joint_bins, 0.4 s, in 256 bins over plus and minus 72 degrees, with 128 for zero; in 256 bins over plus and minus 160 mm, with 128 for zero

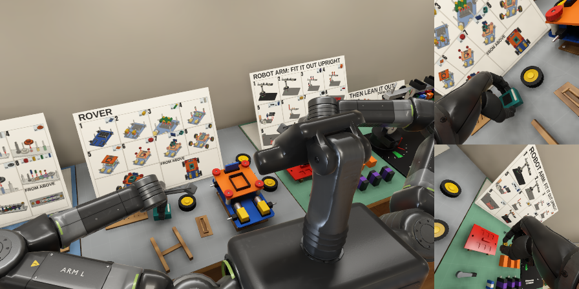R joints 130 53 -102 126 72 -99 73, 453 -253 148, -6 -30 -95, 98 -18 0, 0, tips 15 36 125, 16 57 125, 6 44 74, -9 40 67, -21 39 60. L joints 127 67 -123 135 57 -61 71, 437 234 26, 0 0 -100, -99 12 0, 35, tips 15 -22 124, 24 -72 125, 6 -72 125, -10 -40 64, -21 -39 58. Torso joints 179. Base. Camera -156 249 758, 73 -23 -64, -30 -95 0

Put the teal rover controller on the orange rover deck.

128 128 128 128 128 128 128 2 128 128 128 128 128 128 128 128 128 128 128 128 128 128 128 129 128 129 128 130 127 127 52 129 125 127 128 130 127 128 131 127 128 128 126 128 128 126 128 128 128 128
